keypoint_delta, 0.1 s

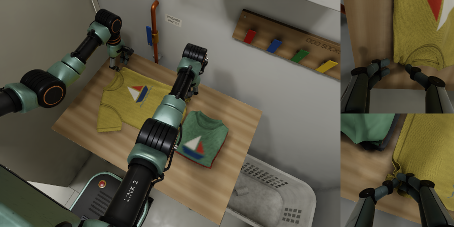R 77 771 420, -6 99 -11, -100 -6 -2, 0, tips 0 -4 141, 12 6 144, -12 8 145. L -214 770 582, -2 100 -3, -44 -4 -90, 32, tips 0 25 146, 12 -24 147, -12 -23 147. Base. Camera 1608, 2 91 40, 100 -2 0

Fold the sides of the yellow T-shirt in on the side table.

R500497499504500504495499499t500519488i500484492m500482490 L498481495501501501508497515t500504500i500496500m500496500 B500500500
